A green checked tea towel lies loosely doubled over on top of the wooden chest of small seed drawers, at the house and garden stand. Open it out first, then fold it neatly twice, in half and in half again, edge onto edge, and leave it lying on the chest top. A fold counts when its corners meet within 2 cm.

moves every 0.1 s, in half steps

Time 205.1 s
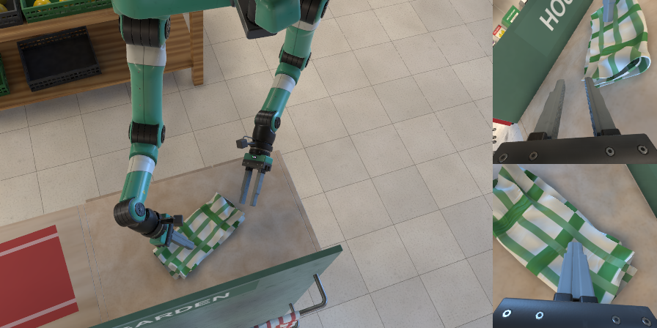C563 R489833353558581492487499401000e457784418 L528823382479534409435565540030e563790495

L499502502472546375500
L499502502472548375500
L500500503472548375500
L500500500473544381500
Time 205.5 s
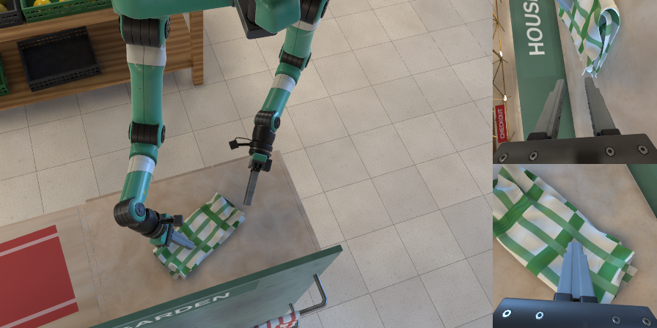C563 R489833353558581492487499401000e457784418 L528823382479535409505594534030e563790495

L503500492480526414500
L505502484488504450496
L506506472493484480500
L507510465493472490494
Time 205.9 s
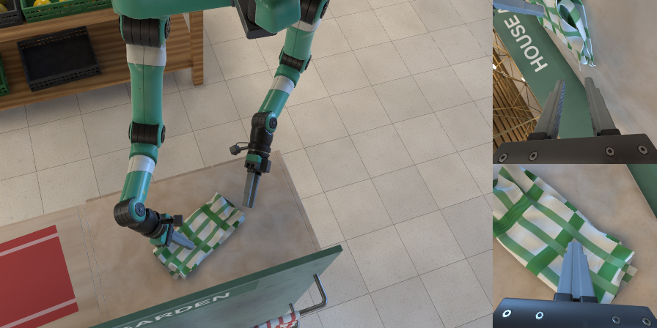C563 R489833353558581492487499401000e457784418 L528824380485534407544587524026e563790492

L502514464494472495500
L499516472492476497500
L497514480494484498500
L497510488496490499500
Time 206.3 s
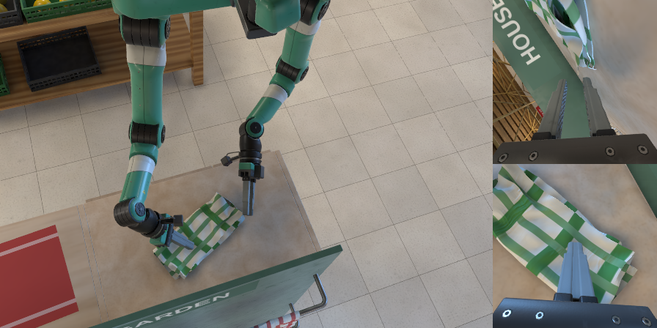C563 R489833353558581492487499401000e457784418 L528826375499530405542587527024e560792484

L498506493498494499500
hold
hold
hold
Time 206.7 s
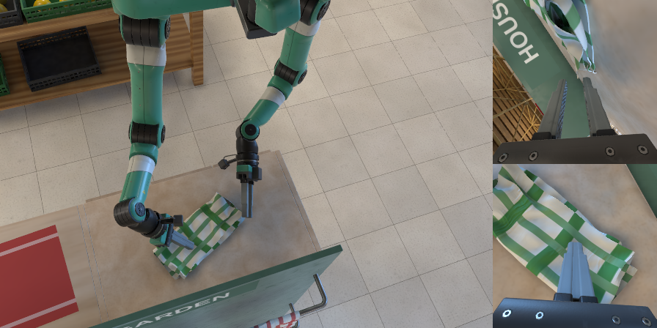C563 R489833353558581492487499401000e457784418 L528827374502530404542587527024e559792482

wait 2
L498502503
L494502505
L489504504
L486504502
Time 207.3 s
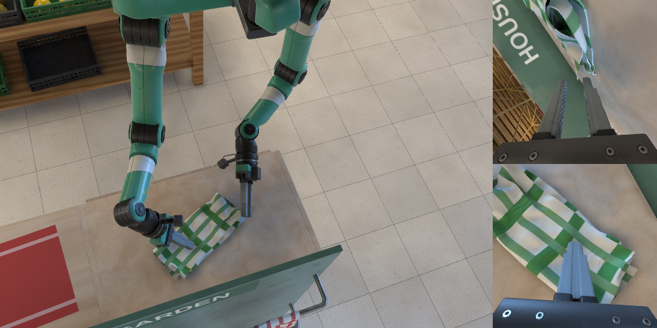C563 R489833353558581492487499401000e457784418 L527827374502530404542587527024e559792482

L484504501
L484502501
L487500500
L492498501500500500494
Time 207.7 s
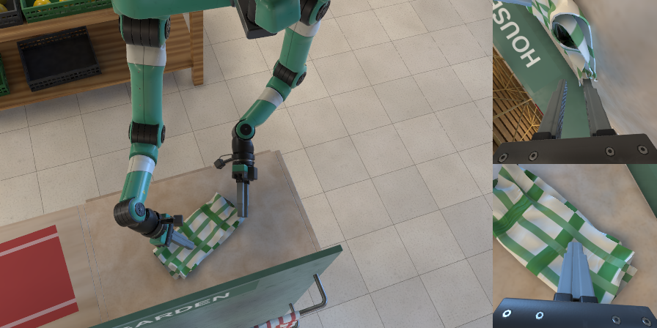C563 R489833353558581492487499401000e457784418 L525828374502530404542587527024e558792481

L494498501
L496498502500502500486
L499500502
L502504504500500500496
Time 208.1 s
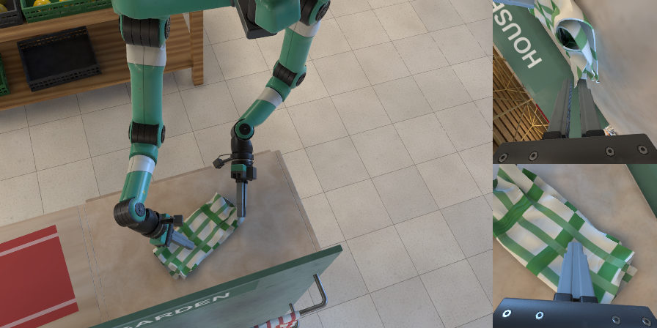C563 R489833353558581492487499401000e457784418 L524827375501530404542587527010e558792481

L504506505
L504508505500500500495
L503508502
L503508502
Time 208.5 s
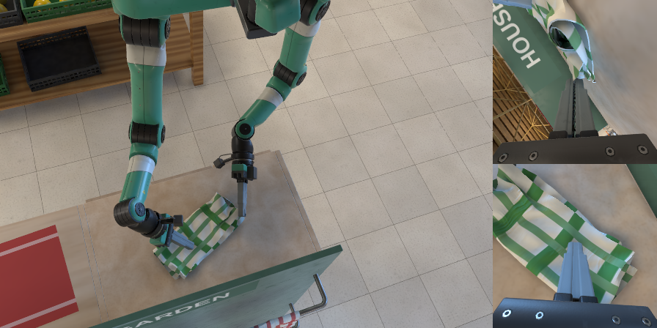C563 R489833353558581492487499401000e457784418 L524828375501530404542587527001e559792481

hold
hold
hold
L503498500499494514500
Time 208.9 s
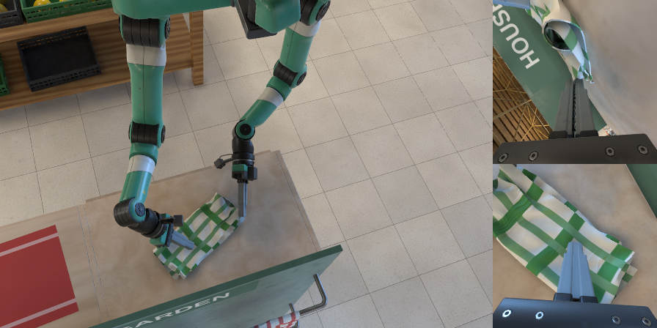C563 R489833353558581492487499401000e457784418 L525829375501530404542587527001e559792481

L503494500498490532500
L501492498498486542500
L500492500499486547500
L500492500499484547500
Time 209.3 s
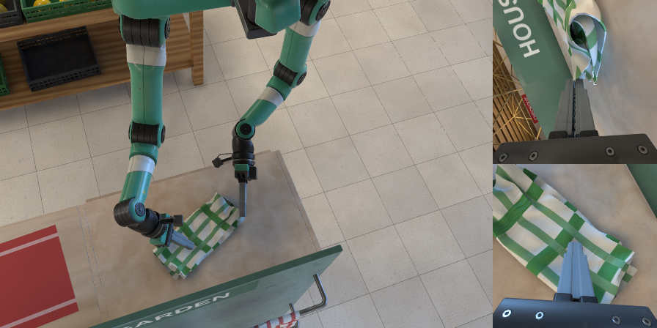C563 R489833353558581492487499401000e457784418 L525828375501529404518594529001e559792481

L502494501498484549500
L502496501498486549500
L502496501499486547500
L502498501499486547500
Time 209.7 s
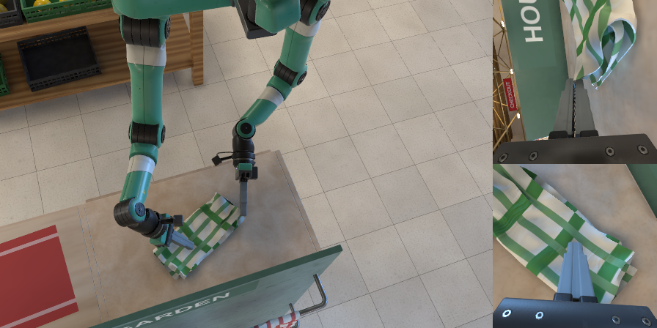C563 R489833353558581492487499401000e457784418 L525827375502529404489595529001e559792481

L500498500501486548500
L500500500499486547500
L500498500499486547500
L500498500499486547500
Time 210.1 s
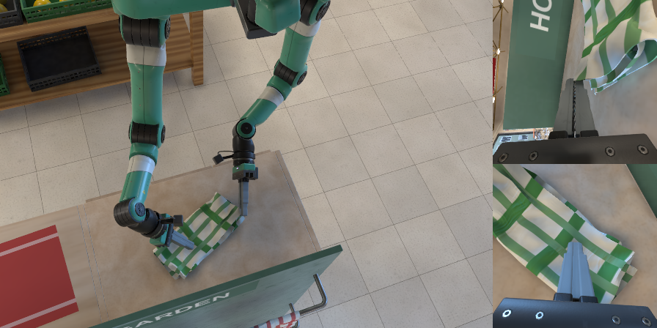C563 R489833353558581492487499401000e457784418 L525827375501529404461588526001e559792482

L500498500499486547500
L500500500499484547500
L499500502498484549500
L499500502499486550500
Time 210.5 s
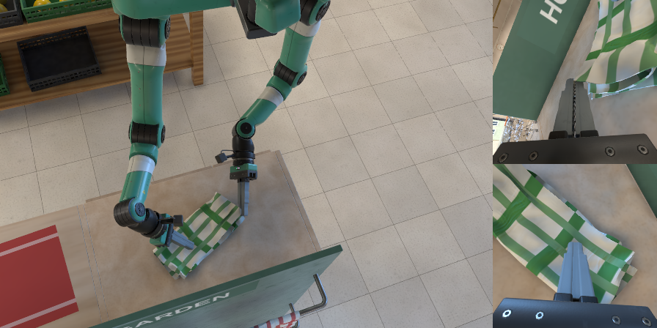C563 R489833353558581492487499401000e457784418 L525827375502529404436574521001e559792481

L499500502499486550500
L500500500499486547500
L500500500499486547500
L500500500499486547500
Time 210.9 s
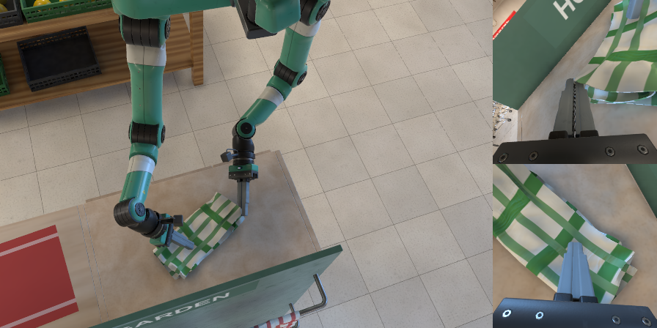C563 R489833353558581492487499401000e457784418 L525827375501529404417554515001e559792481

L499500502499486547500
L499500502499484547500
L499500502499484547500
L497500500501486548500
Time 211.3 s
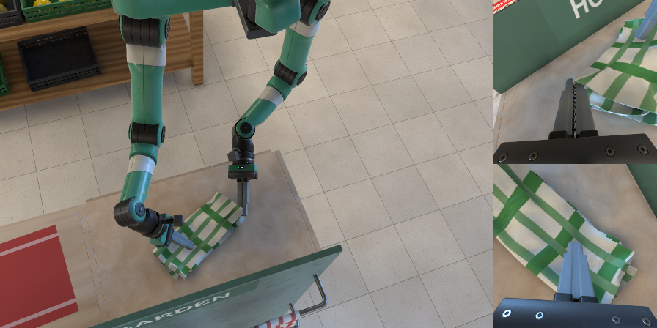C563 R489833353558581492487499401000e457784418 L525827375502529404404529507001e559792481

L497500500501486548500
L497500500499486547500
L497500500499486547500
L497500500499486547500
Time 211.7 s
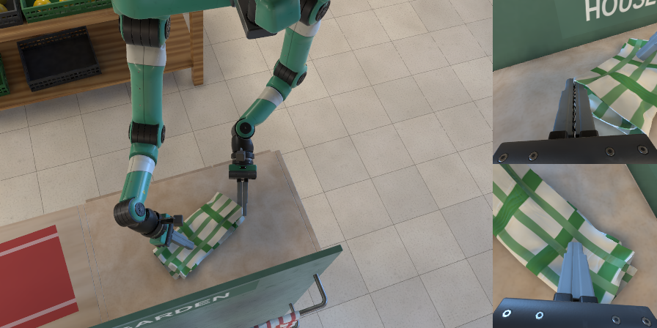C563 R489833353558581492487499401000e457784418 L524827375501529404400501499001e559792481

L497500500498486549500
L497500500498484549500
L496502502499484547500
L496502502501486548500
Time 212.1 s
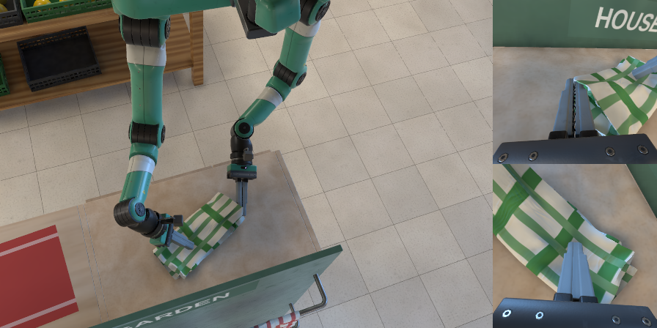C563 R489833353558581492487499401000e457784418 L524827375502529404404474491001e558792481

L496502502501486548500
L497500500499486547500
L497500500499484547500
L496500499499484547500
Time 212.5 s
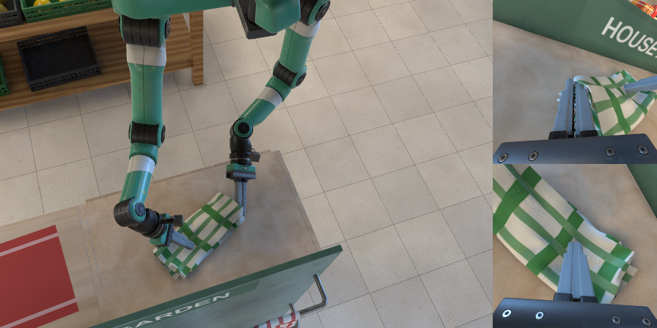C563 R489833353558581492487499401000e457784418 L523827375502529404416449483001e558792481

L494500501499486547500
L494500501499486547500
L494500501499486547500
L494500501501486548500
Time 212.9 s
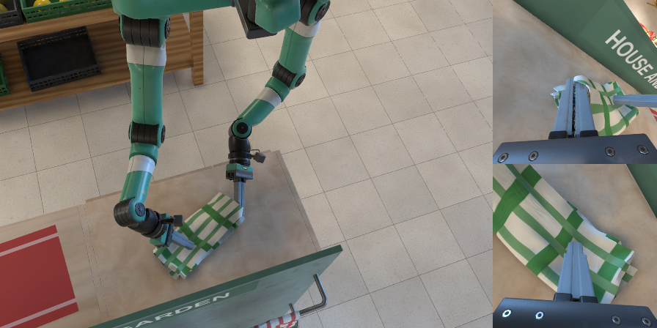C563 R489833353558581492487499401000e457784418 L522827375502529404435428477001e558792480

L494500501499486547500
L496500502500490533500
L497500500499494517500
hold
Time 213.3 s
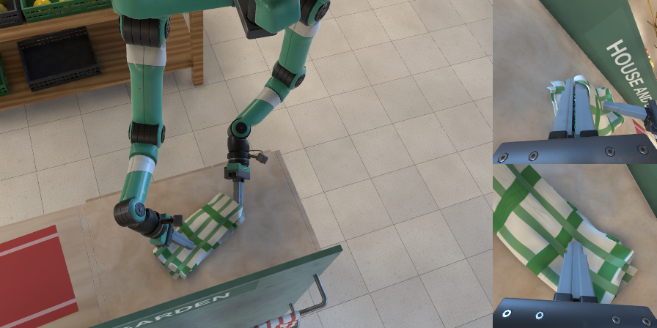C563 R489833353558581492487499401000e457784418 L522827375502529404450417474001e558792480

hold
hold
L500500503499496514500
L500500503500492530500
L500500503500488540500
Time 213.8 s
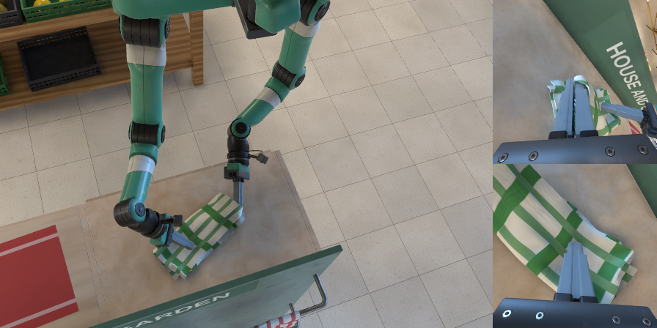C563 R489833353558581492487499401000e457784418 L522827375501529404456414473001e558792480

L500500500500488543500
L500500500498488542500
L500500500499490537500
L502500501500496513500
